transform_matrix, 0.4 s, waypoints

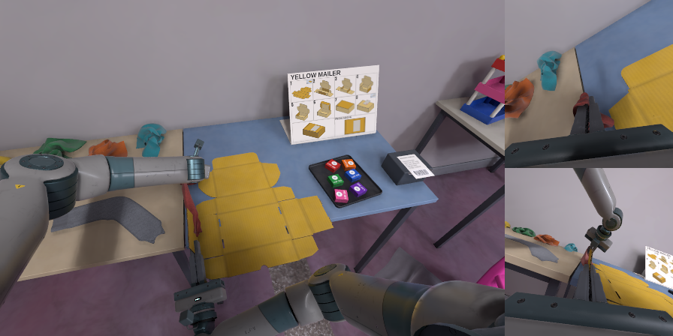R 497 83 814, 99 4 11, 2 -98 20, 2. L 820 93 818, 70 16 -69, -11 -94 -33, 3. Base. Camera 134 -16 1513, 67 -15 -73, -21 -98 0
right matrix: -0.114 0.021 0.993 0.497 0.195 -0.980 0.043 0.083 0.974 0.199 0.107 0.814; gripper: 0.002
left matrix: 0.704 -0.113 0.701 0.820 -0.311 -0.936 0.162 0.093 0.638 -0.332 -0.695 0.818; gripper: 0.003
base: 0.000 0.000 0.000

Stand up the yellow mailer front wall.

right matrix: -0.099 0.020 0.995 0.496 -0.286 -0.958 -0.009 0.069 0.953 -0.286 0.100 0.814; gripper: 0.000
left matrix: 0.703 -0.115 0.702 0.832 -0.313 -0.936 0.160 0.093 0.639 -0.332 -0.694 0.818; gripper: 0.000
